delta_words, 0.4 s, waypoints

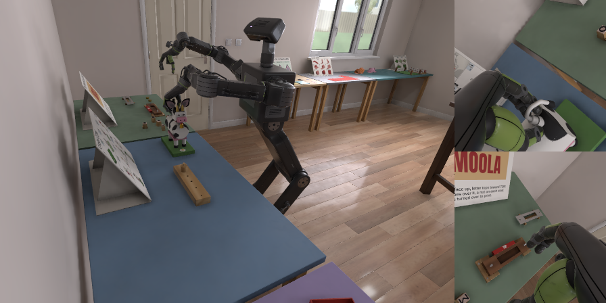R -357 319 1693, -8 100 5, -84 -9 53, 76, tips 15 1 124, 24 92 125, 6 92 125, -10 41 66, -22 39 60. L -261 461 1344, 4 100 -1, 98 -4 19, 15, tips 14 -30 124, 25 -58 125, 6 -63 125, -10 -42 57, -22 -41 52. Base. Camera 650, 3 46 89, 100 -6 0

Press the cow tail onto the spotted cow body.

R right 0 close 1t500500500r500500500l500500500 L up 2 open 14t500506500i499490500m500494500r500502507l500501506 B500500500
